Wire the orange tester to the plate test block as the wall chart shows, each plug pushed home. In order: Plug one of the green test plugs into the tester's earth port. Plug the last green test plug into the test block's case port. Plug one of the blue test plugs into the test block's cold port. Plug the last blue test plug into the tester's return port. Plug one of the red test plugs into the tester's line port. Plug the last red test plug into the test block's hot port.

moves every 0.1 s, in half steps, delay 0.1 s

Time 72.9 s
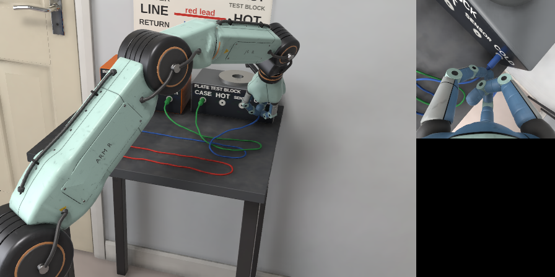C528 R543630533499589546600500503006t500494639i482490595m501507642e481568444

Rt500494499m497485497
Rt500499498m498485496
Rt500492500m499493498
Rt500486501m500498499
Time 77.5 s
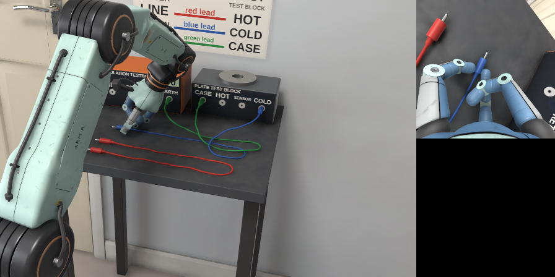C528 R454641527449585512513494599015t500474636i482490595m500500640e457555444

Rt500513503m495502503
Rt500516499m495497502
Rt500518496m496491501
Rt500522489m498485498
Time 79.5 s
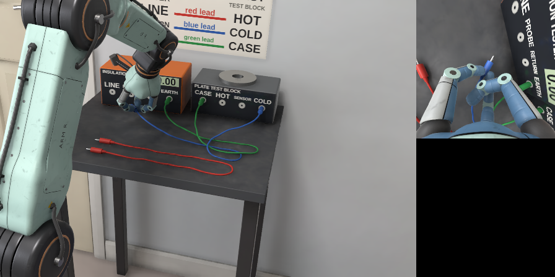C528 R460629531476586544585497552012t500490641i482490595m498511645e449544427

R512496518499560503500
R512500521499560503500
R511500524498554501500
R509500525498546501500
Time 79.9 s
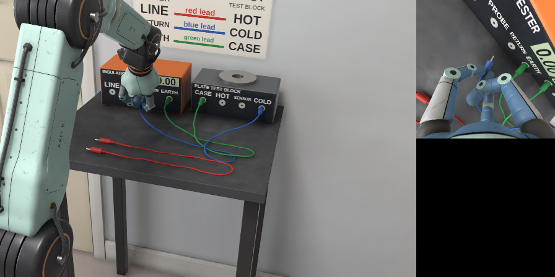C528 R463629535496587550600499510012t500490641i482490595m498511645e448543425

R507502529501530502500
R507502529501516502500
R506502520
R502502511500502500500
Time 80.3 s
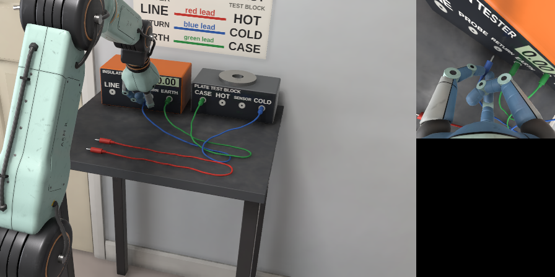C528 R465629541504587549600500490012t500490641i482490595m498511645e448545429

R501500504
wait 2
R500500500
hold
R501500504500502500500
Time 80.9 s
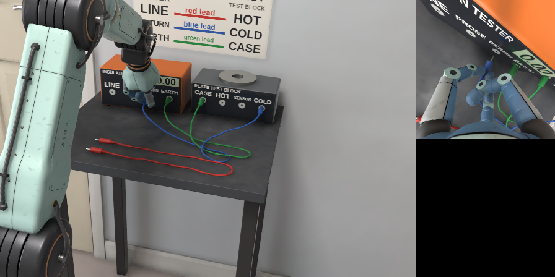C528 R465629542505587549600500490012t500490641i482490595m498511645e448546431

R501500509500504500500
R502500511500504500500
R502500511500504500500
R501500509
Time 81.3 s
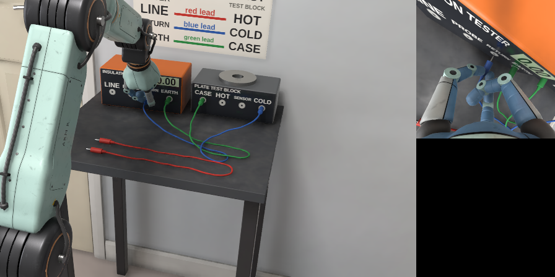C528 R466629544506587549599500488011t500490641i482490595m498511645e448546432

R500500507
hold
hold
hold
R501500504
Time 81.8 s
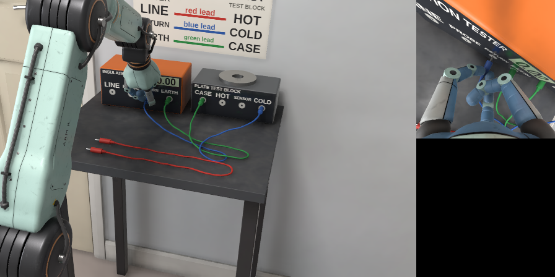C528 R466629545506587549599500487011t500490641i482490595m498511645e448547433

R501500509
R502500513
R502498513
R500498512
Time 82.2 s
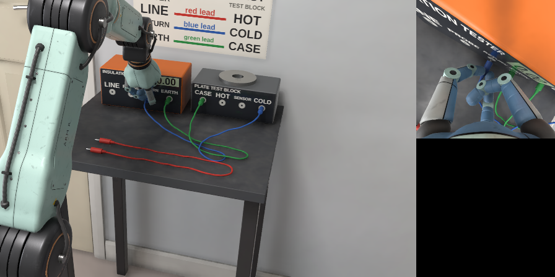C528 R466629547506587549599500487011t500490641i482490595m498510645e448548434

R500498512
hold
hold
hold
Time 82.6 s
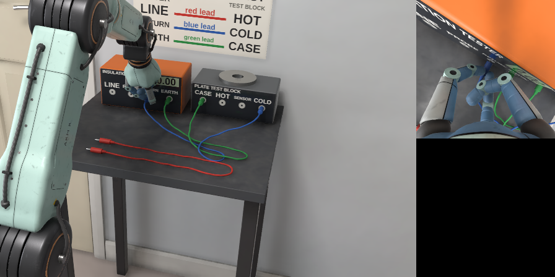C528 R466629548506587549599500487012t500490641i482490595m497510645e448548435

R502500511
R503500515
R503500515
R502502513
R502500511
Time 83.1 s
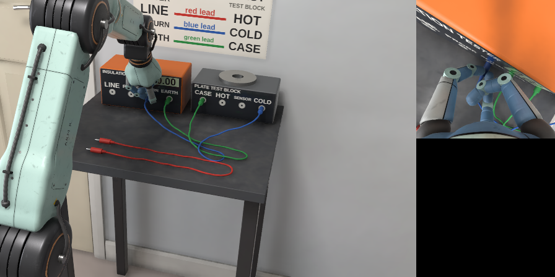C528 R466629549506587549599500487012t500490641i482490595m496510645e448549436

hold
hold
R501500504
R500500500
R499502498
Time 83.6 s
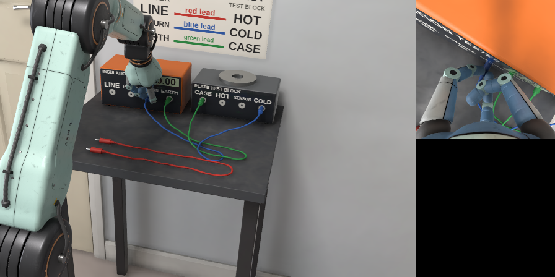C528 R466629549506587549599500487012t500490641i482490595m496510645e448549436

R498502497
hold
hold
Rt500489500m492504500
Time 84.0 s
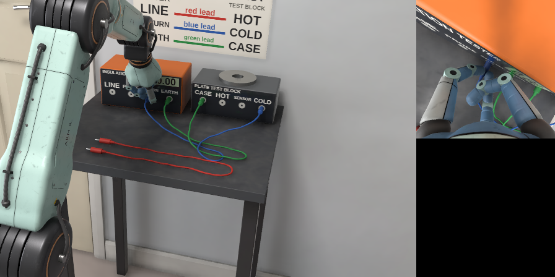C528 R466629549506587549599500487011t500490641i482490595m497510645e448548436

Rt500487500m491502500
Rm488498500
R499500498t500488499m487495499
Rt500492500m486494498
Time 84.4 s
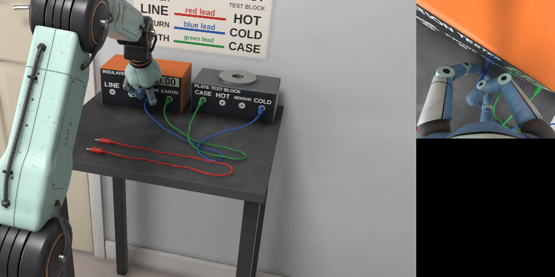C528 R466629548506587549599500487022t500479641i482490595m490511645e448548436

Rm487498498
Rt500499501m488506501
Rm494511503
Rt500502500m503506503
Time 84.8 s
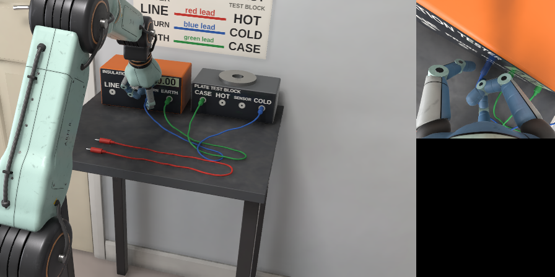C528 R466629548506587549599500487034t500471641i482490595m475508643e448548436

Rm507501502
Rt500502499m507497501
Rm504497500
R501498497m502498500
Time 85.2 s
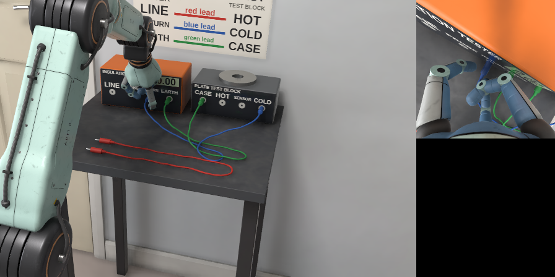C528 R466629548506587549599500487033t500473641i482490595m478513647e448548436

R500488488
R496478476500496500500
R489474457499480498500
R482480440501460497500
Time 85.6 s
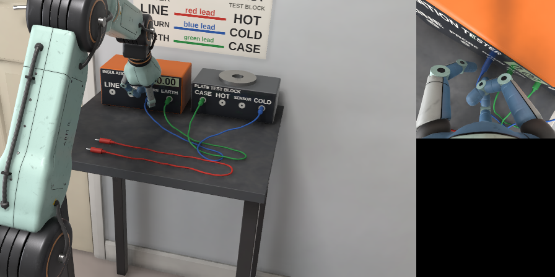C528 R466626546506587550599500488030t500474640i482490595m480512646e448547433

R478488433501440497500
R476496434501426497500
R477502439501418497500
R474506443502416499500
